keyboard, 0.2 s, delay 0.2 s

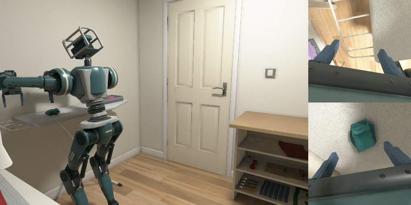R -833 292 1718, 0 100 1, 50 1 -86, 105. L -984 280 1481, 1 100 0, 85 -1 53, 90. Base. Camera 1286, 0 18 98, 100 0 0

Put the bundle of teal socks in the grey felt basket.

R> s1 L> a1
